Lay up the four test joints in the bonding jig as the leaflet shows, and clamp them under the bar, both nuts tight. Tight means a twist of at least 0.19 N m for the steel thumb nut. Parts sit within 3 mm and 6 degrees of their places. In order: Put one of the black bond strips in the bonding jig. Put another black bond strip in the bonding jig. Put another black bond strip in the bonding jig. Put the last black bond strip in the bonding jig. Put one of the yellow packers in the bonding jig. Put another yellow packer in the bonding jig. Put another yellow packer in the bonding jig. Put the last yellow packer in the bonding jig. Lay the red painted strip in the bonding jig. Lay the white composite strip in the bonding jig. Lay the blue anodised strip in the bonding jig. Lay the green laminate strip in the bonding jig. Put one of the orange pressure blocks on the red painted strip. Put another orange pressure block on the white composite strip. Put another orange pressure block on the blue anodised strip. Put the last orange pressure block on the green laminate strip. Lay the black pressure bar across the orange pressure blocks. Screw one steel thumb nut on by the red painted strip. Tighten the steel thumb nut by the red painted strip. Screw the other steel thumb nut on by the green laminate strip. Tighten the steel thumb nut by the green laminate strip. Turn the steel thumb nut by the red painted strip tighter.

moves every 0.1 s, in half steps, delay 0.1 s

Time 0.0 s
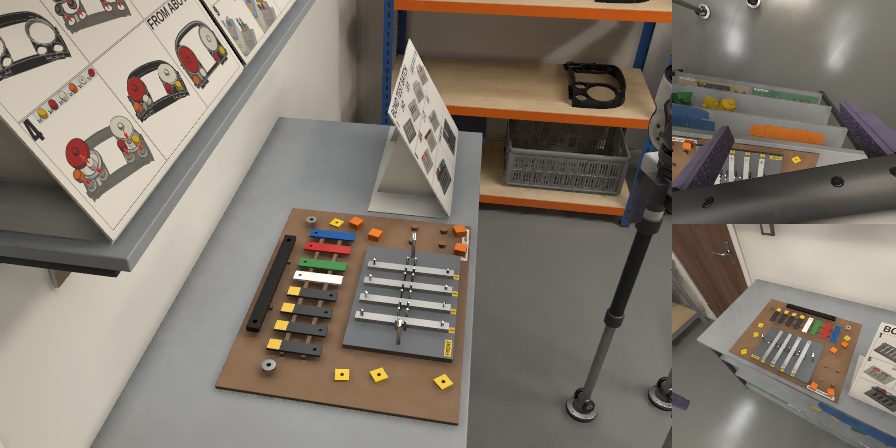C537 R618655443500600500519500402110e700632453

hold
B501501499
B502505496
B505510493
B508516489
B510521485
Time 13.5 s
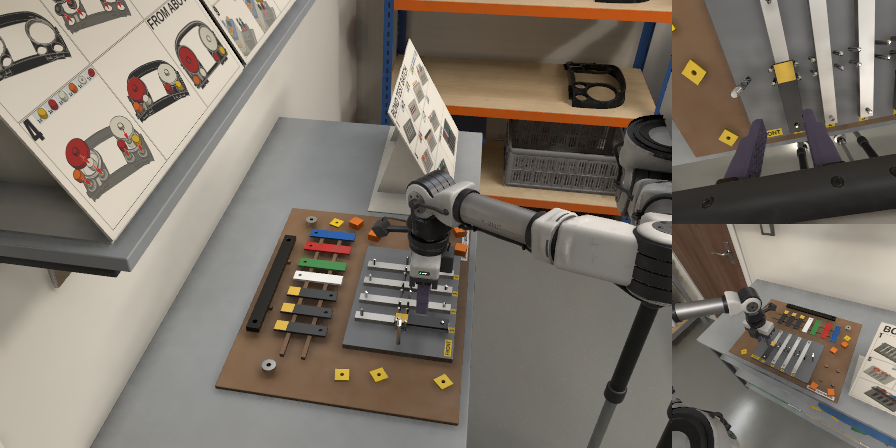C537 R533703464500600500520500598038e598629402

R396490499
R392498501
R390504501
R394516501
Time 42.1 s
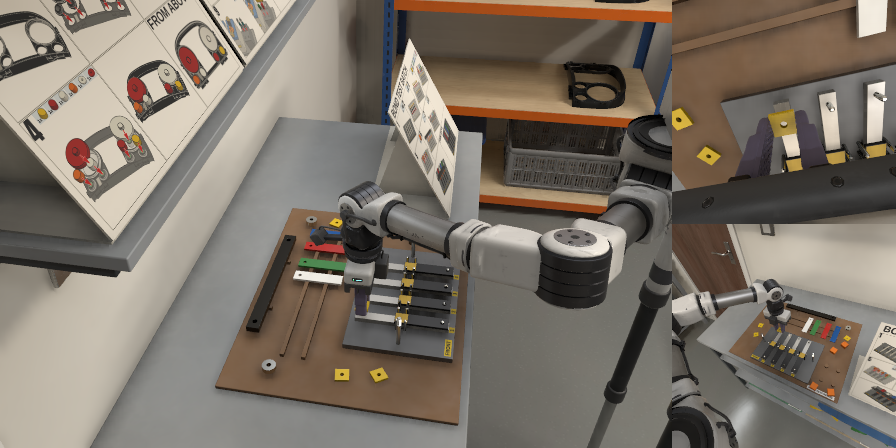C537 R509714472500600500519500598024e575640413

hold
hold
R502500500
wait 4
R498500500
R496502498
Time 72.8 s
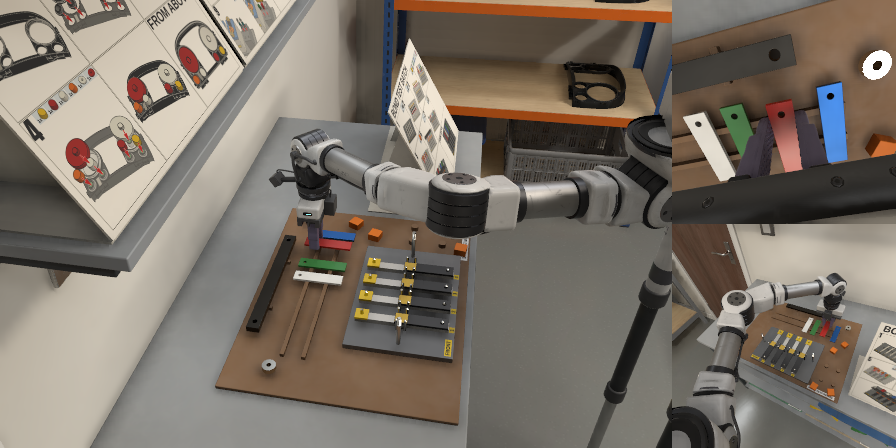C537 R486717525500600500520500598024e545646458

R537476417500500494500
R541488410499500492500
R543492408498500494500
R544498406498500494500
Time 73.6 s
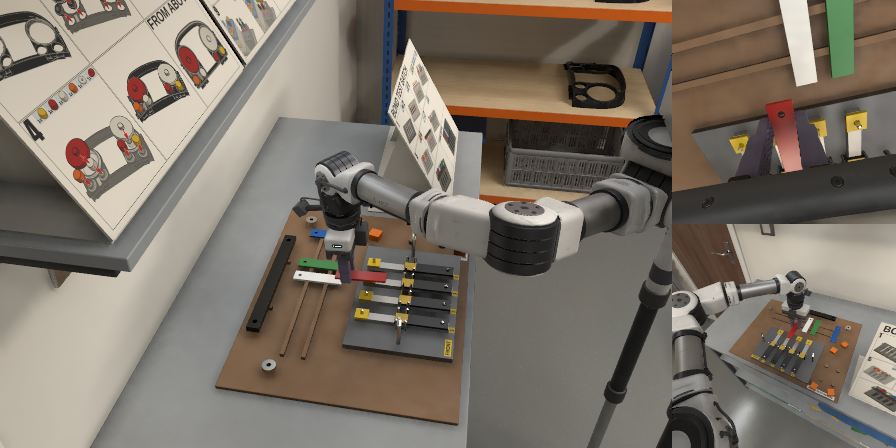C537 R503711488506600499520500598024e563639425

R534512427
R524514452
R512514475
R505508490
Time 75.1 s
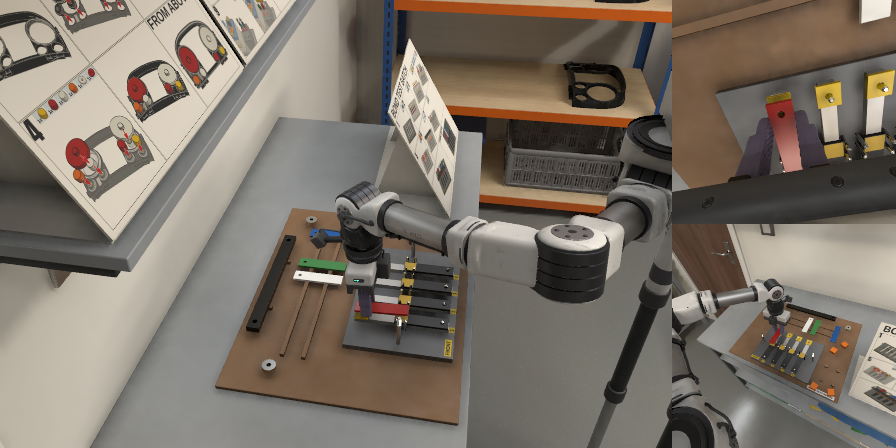C537 R511715472507600499519500598024e574639414

R500510502
R500510500502500506500
R500510500503500514500
R500506500
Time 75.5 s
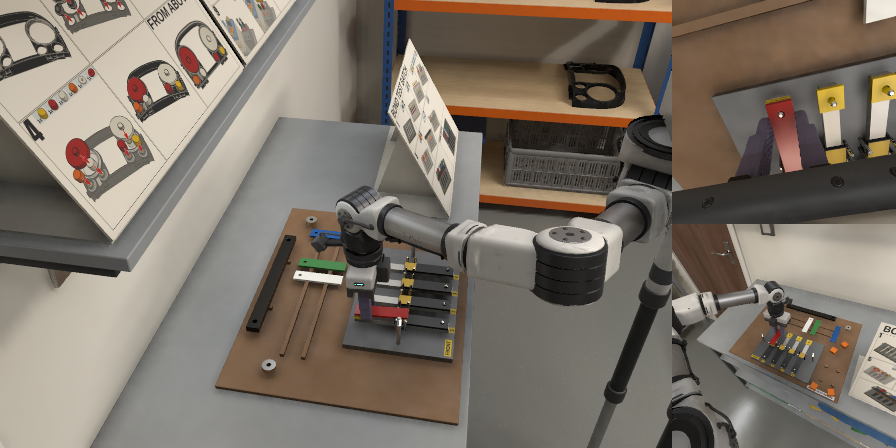C537 R511717472505600499519500598024e574640413

hold
hold
R500500500500500500515
R500500500500500500510
hold
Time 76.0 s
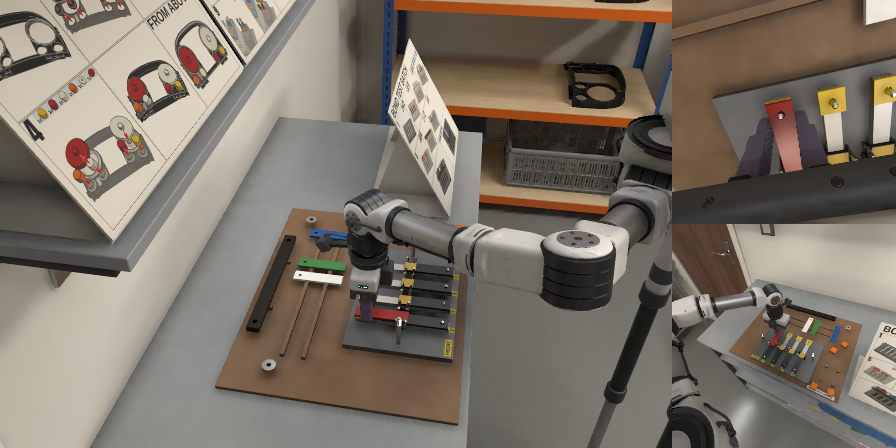C537 R511718472500600500519500598024e576640412

hold
hold
hold
R500494500
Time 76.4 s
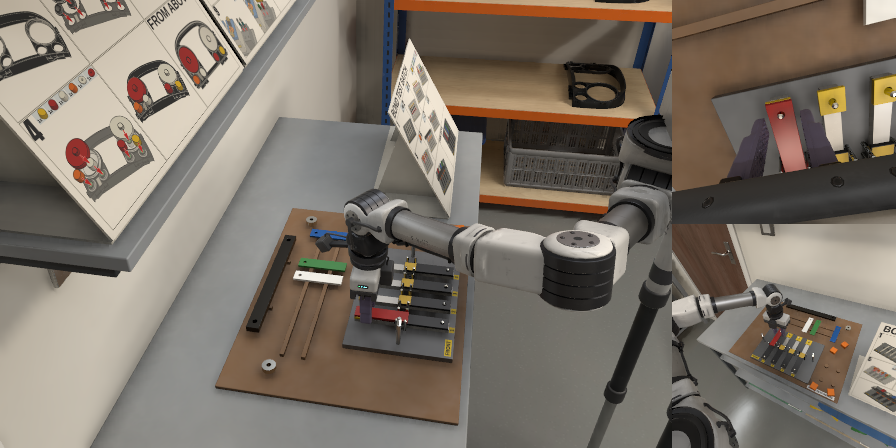C537 R511718472500600500519500598034e576640412

R500480500
R496474504e500496500
R489478513
R472486528
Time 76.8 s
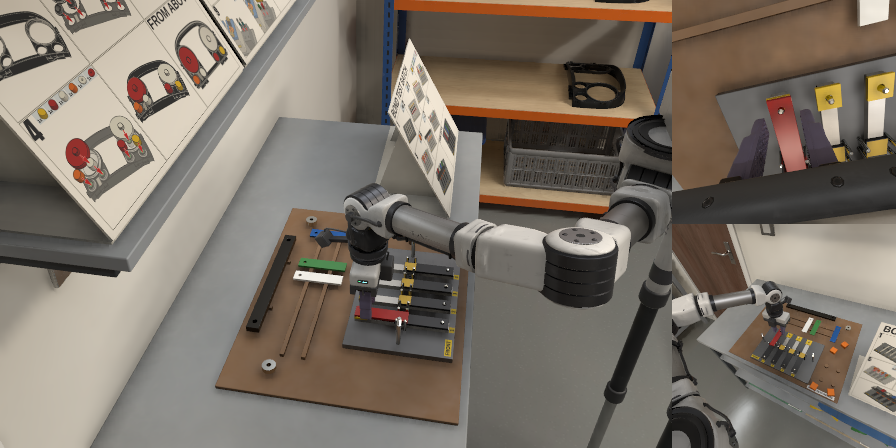C537 R511714472500600500519500598034e576639412

R456490550
R441494563
R433496568
R431496568
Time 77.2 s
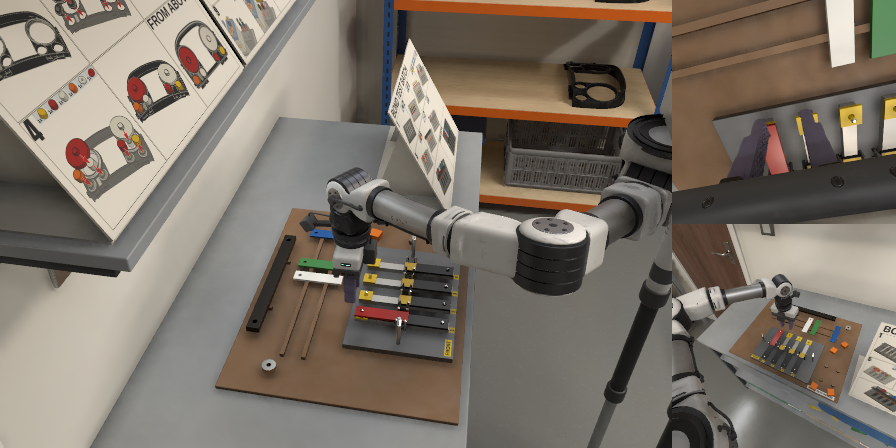C537 R502712481501600500519500598034e567640420

R432498570500500502500
R435504568
R439512561
R450518546
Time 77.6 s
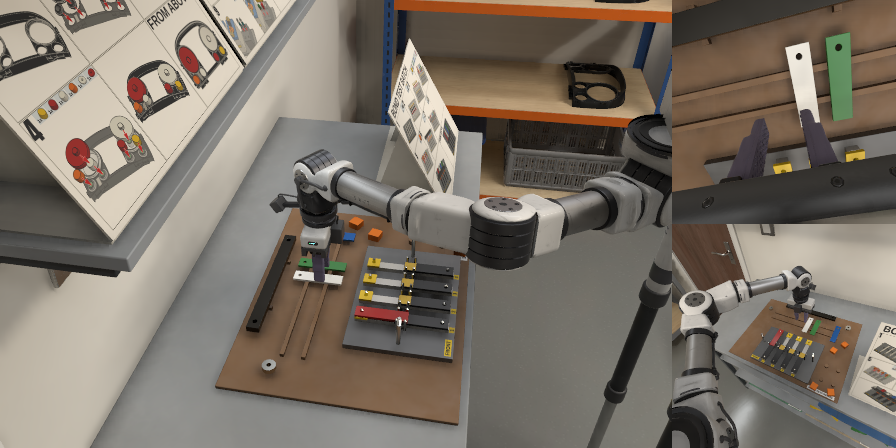C537 R488712496501600500519500598034e554642436

R468522527
R485518511
hold
hold
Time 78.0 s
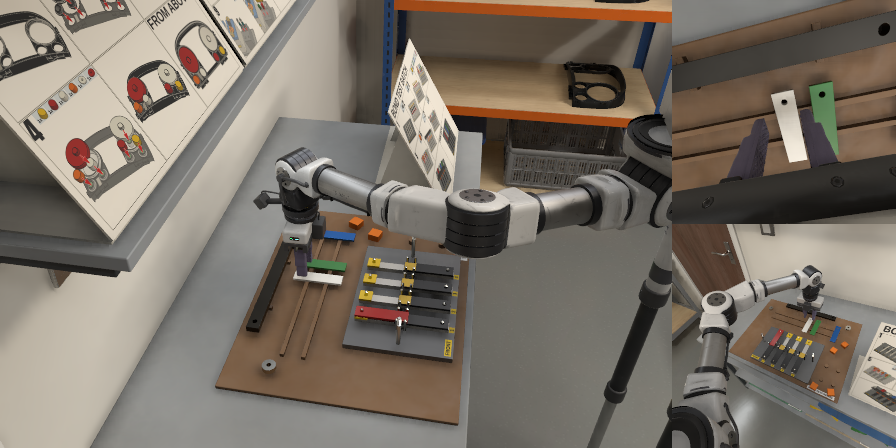C537 R480716503501600500519500598034e549646446

hold
R502514502500502500497
R502528502
R500532502500502500507
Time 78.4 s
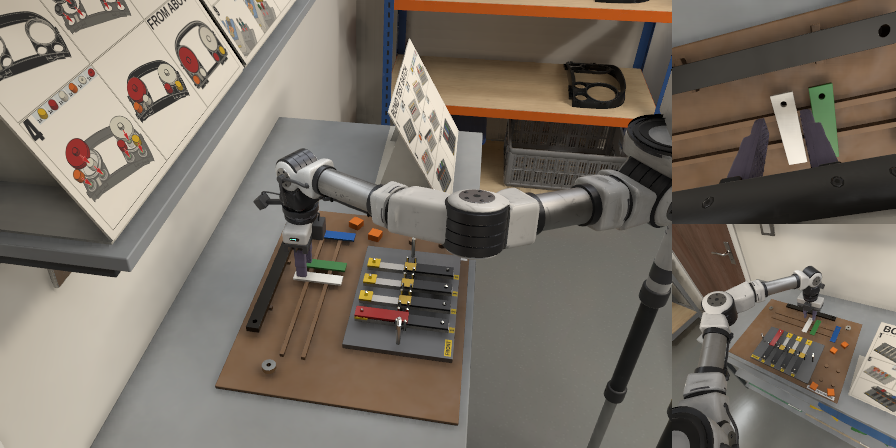C537 R480717503500600500520500598034e549646446

R500524500
R500516500
R500510500
hold
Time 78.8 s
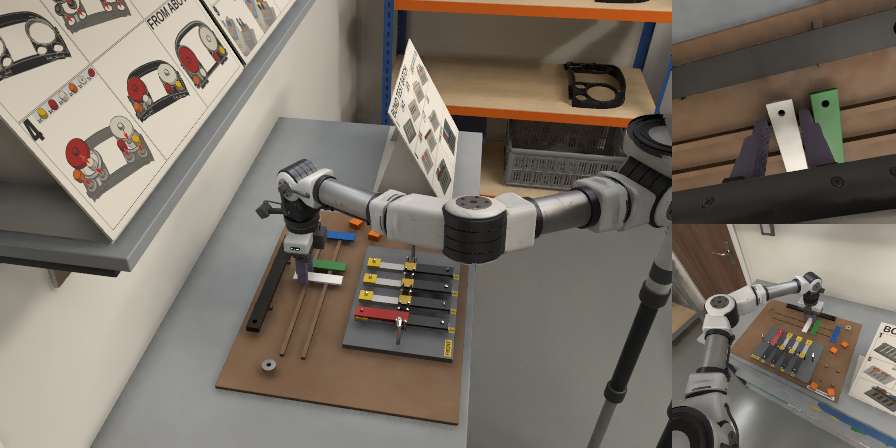C537 R480722503500600500520500598031e549649446

R500502500
R500502500500500500484
hold
hold
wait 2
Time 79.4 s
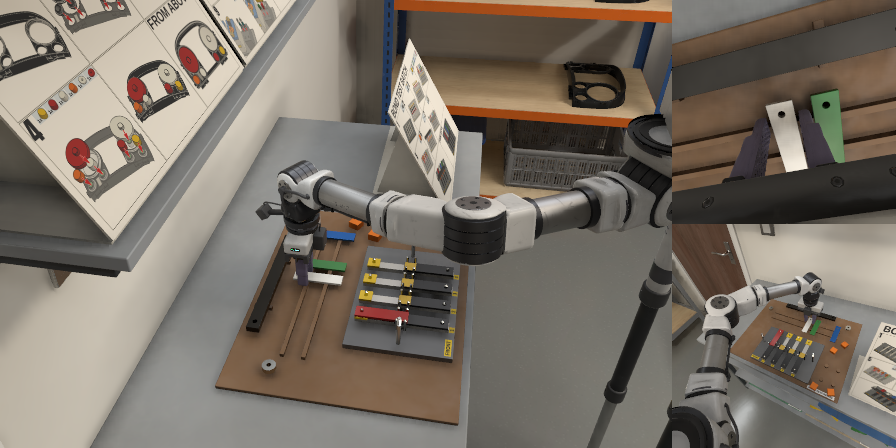C537 R480723503500600500521500598031e549649446

hold
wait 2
R500488500
R504470498
R523450488500500498500
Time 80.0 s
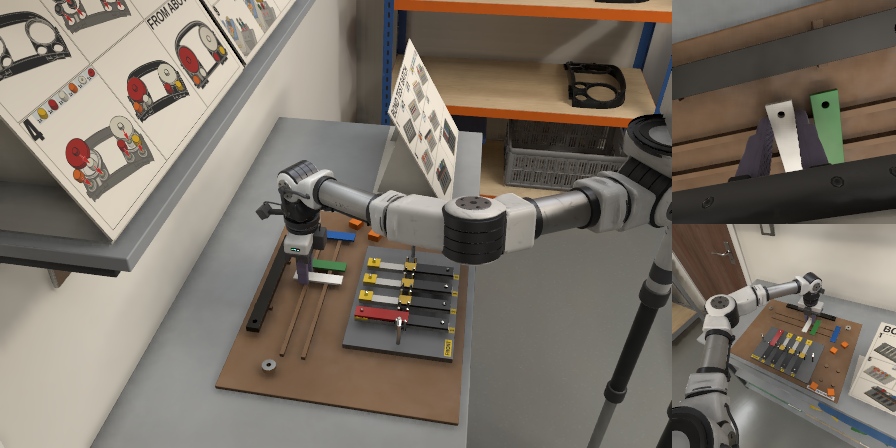C537 R480722503500600500520500598024e549649446

R546440476500500496500
R565450462500500494500
R579470455500498494500
R584490451500498494500
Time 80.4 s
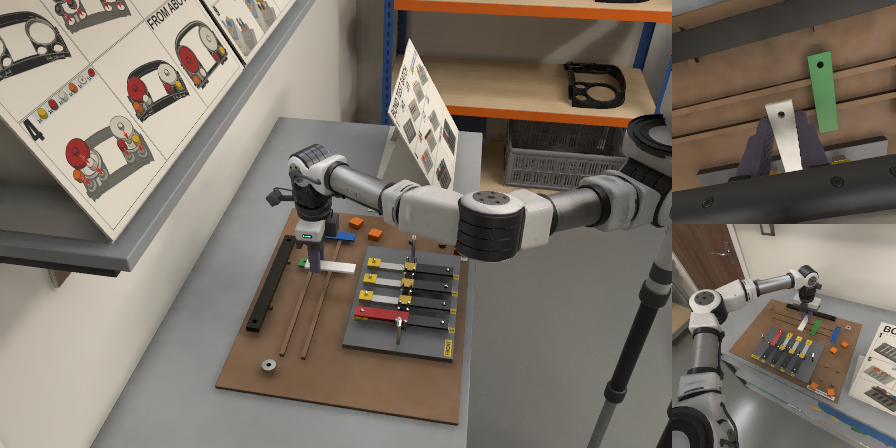C537 R489711499502600500520500598024e554642438

R586502451499500492500
R580508453
R569510460500500496500
R548514472
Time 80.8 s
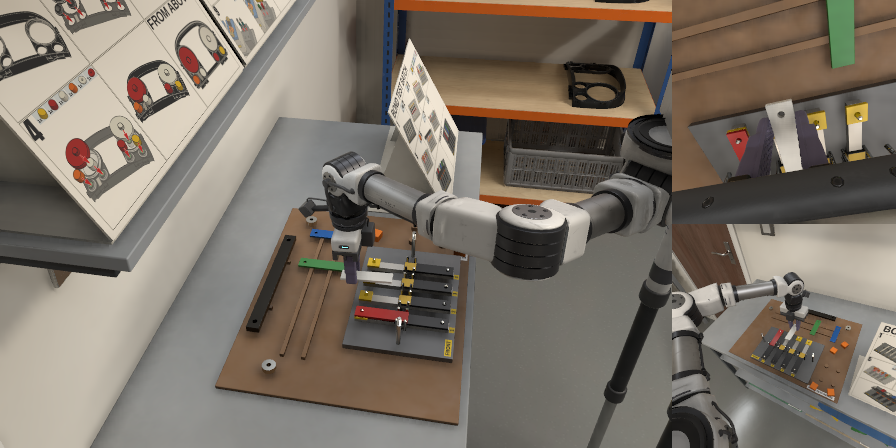C537 R507711489505600499520500598024e564638424

R525518484
R509512493500500498500
R502504500
hold
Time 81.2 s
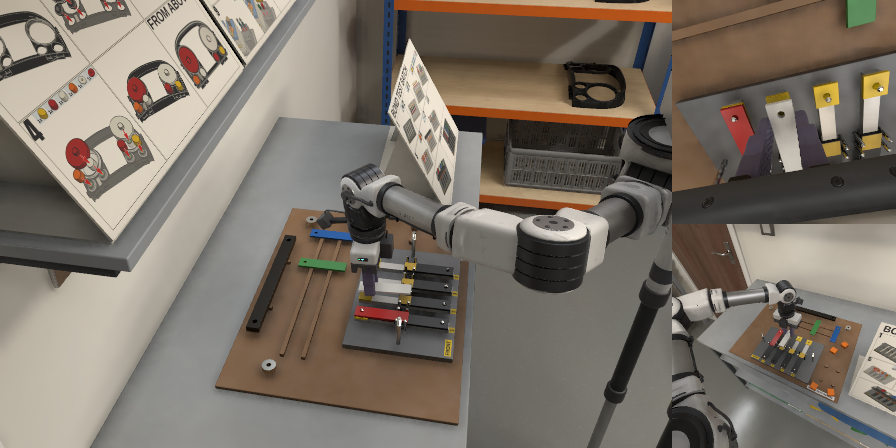C537 R513713484507600499520500598024e569638419

hold
hold
R502500496
hold
R502506496
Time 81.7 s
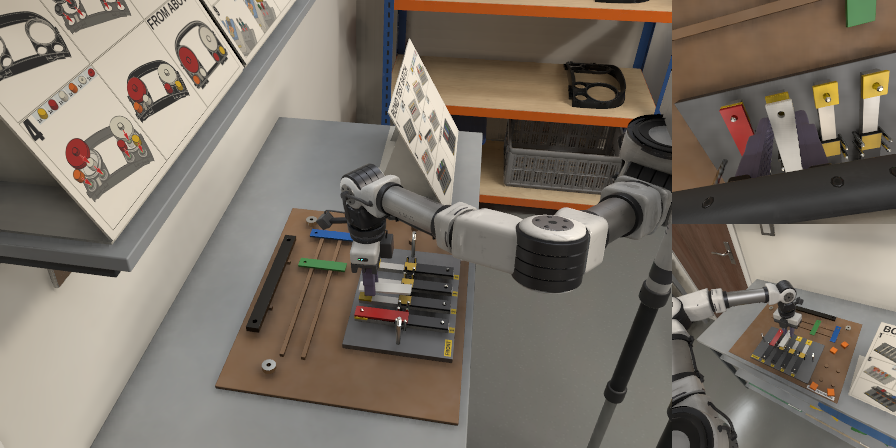C537 R513714484507600499520500598024e569638419

R500510500
R500512500
R500512502
R500512500500500502500
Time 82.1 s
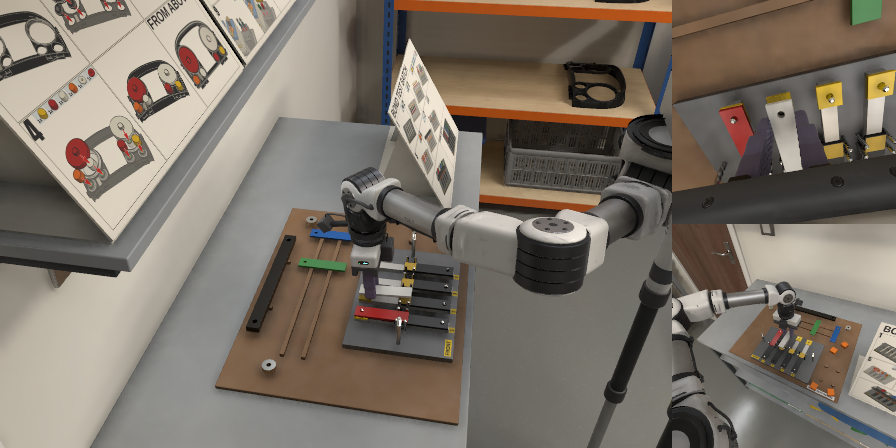C537 R514715484507600499520500598024e569639418

R502512500501500510500
R502512500501500514500
hold
R500502500502500502500
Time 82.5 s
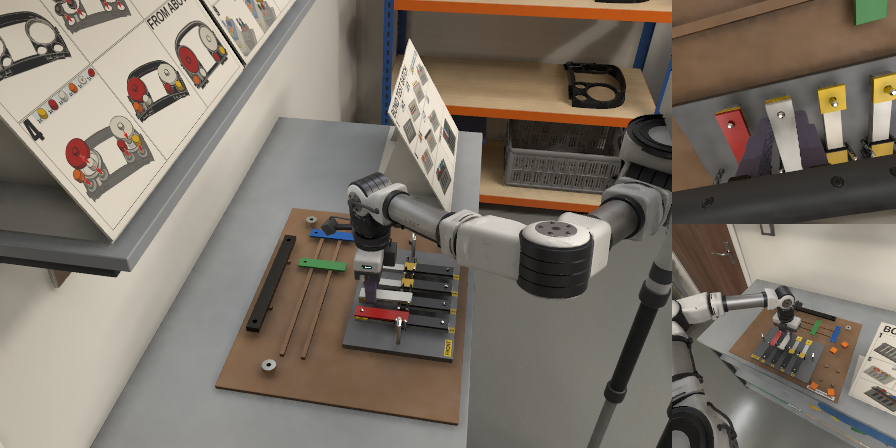C537 R514718484501600499520500598024e570640417

hold
hold
R500500500500500500515
R500500500500500500514
hold
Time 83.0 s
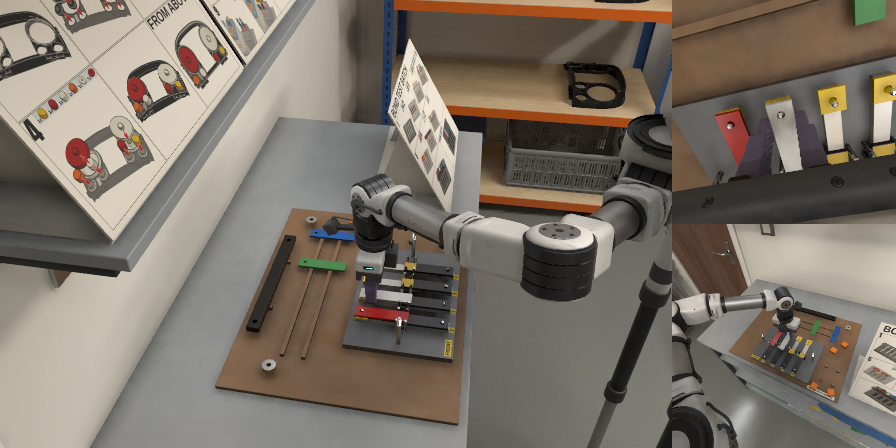C537 R514718484500600500520500598024e571640416

hold
hold
hold
R500496502
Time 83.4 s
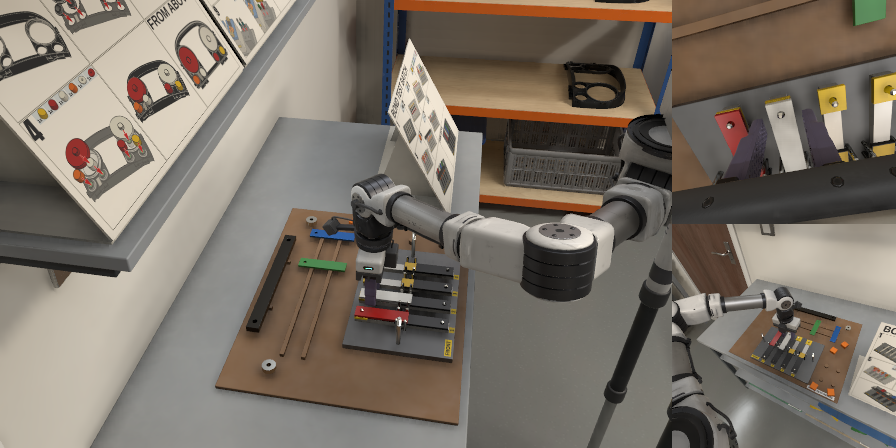C537 R514718484500600500520500598038e571640416

R497480508
R488468521
R476466548
R462472575
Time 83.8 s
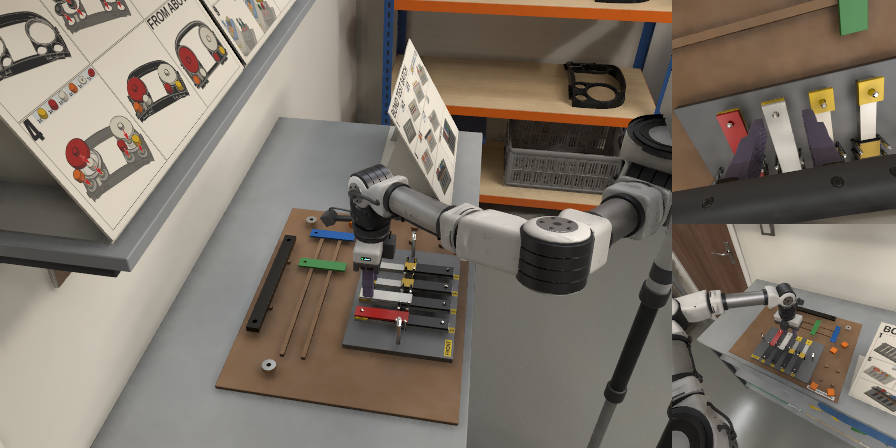C537 R512713487500600500520500598038e570638418

R454480594
R452488598
R454494598
R456498596
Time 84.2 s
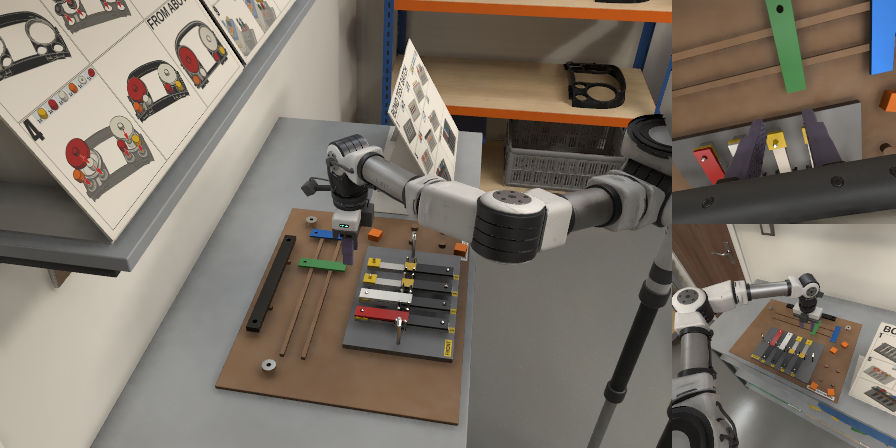C537 R502709507500600500520500598038e557638433

R456502598
R454506598
R454512596
R459520584
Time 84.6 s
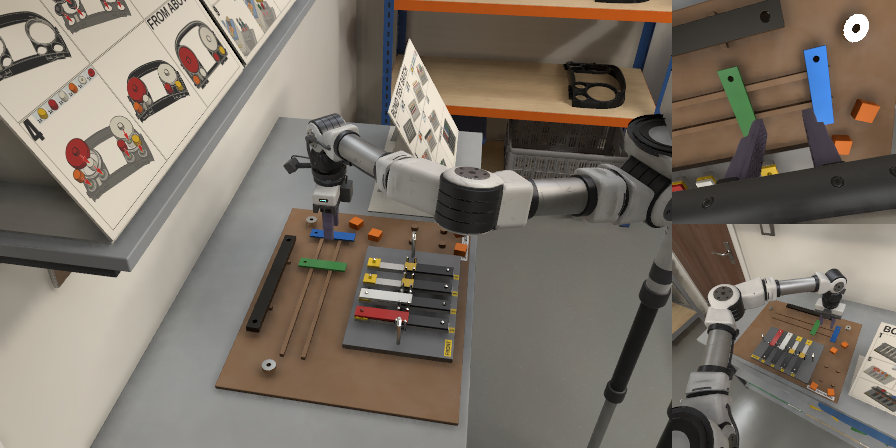C537 R492710528500600500520500598038e547641453

R472528554
R484528527
R493516509
hold
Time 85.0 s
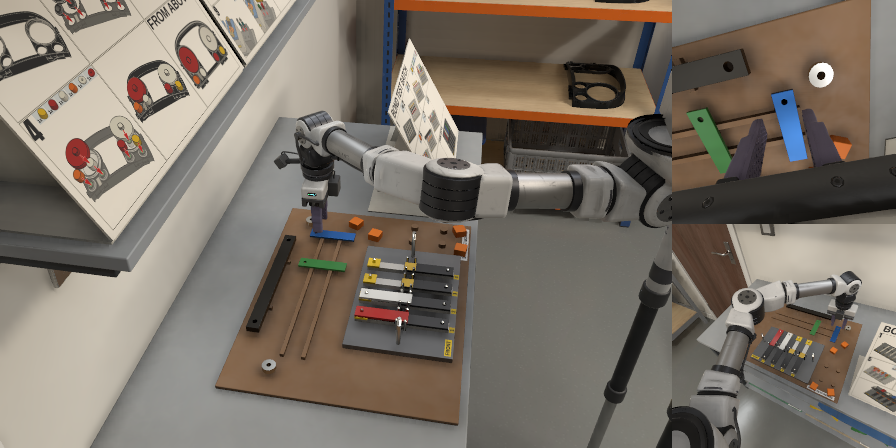C537 R487715538500600500520500598038e543645467

R500502500
hold
hold
R500514502
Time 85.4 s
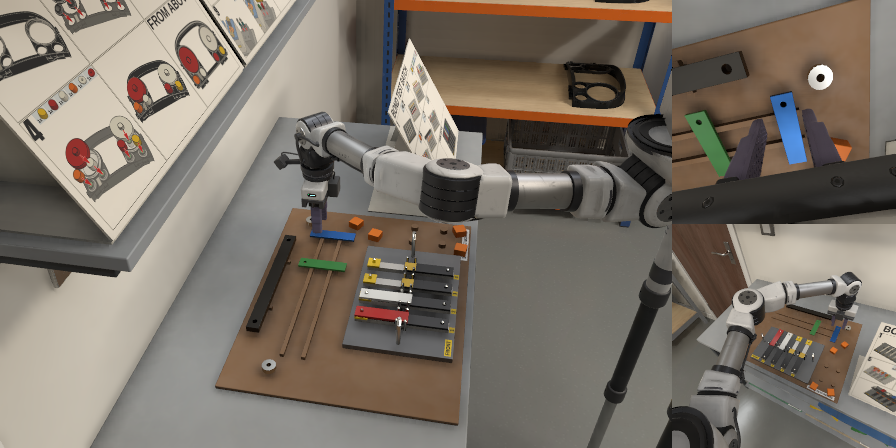C537 R487716538500600500520500598038e543646468

R500530504
R500536504
R500528500
R500516498
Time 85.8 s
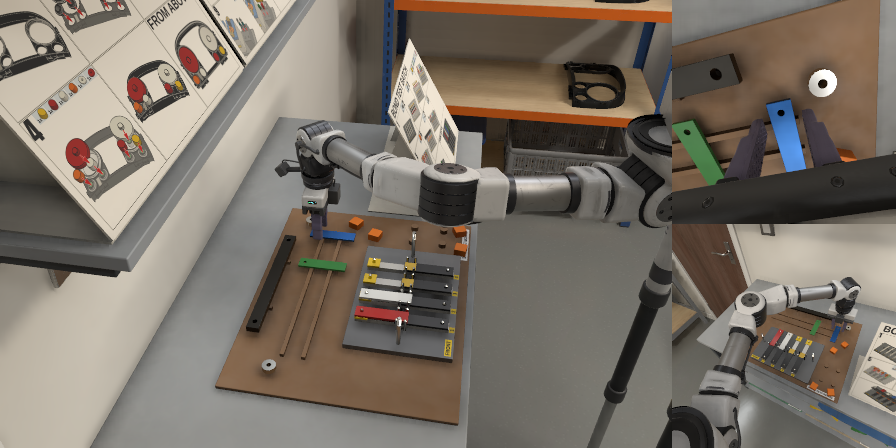C537 R487721539500600500520500598038e542648468

R500510500
hold
R500504500500500500477
hold
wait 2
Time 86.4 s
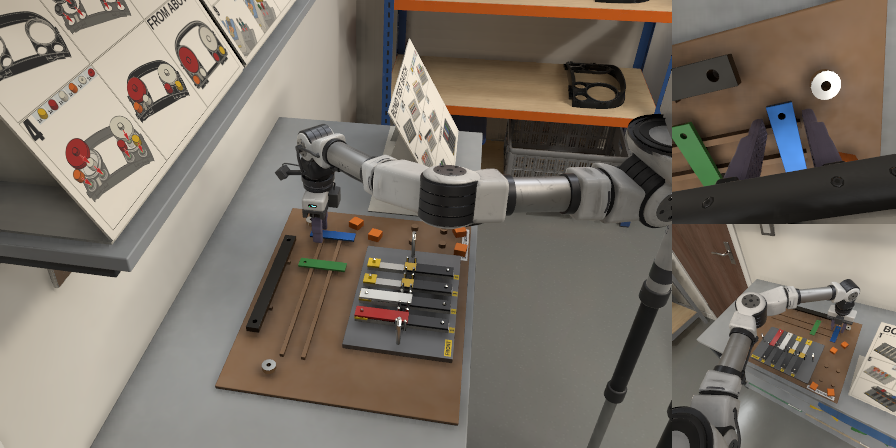C537 R487723539500600500520500598038e542649468

hold
hold
hold
hold
R502488500
